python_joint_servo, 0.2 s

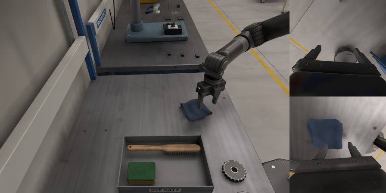R joints -1 54 91 54 -89 113, 388 -535 949, 0 -1 -100, -93 37 0, 67. L joints 44 9 54 10 -97 5, 641 234 950, 0 0 -100, 0 -100 0, 110. Torso joints 879. Camera 1010 -242 1547, -50 -57 -65, -72 69 -5
right.servo_j([-0.025, 0.945, 1.593, 0.935, -1.554, 1.967])
right.gripper.move(0.067)
left.servo_j([0.766, 0.149, 0.939, 0.178, -1.686, 0.093])
left.gripper.move(0.110)
torso.move(0.879)

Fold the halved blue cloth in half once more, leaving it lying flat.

right.servo_j([-0.045, 0.918, 1.613, 0.909, -1.548, 2.012])
right.gripper.move(0.027)
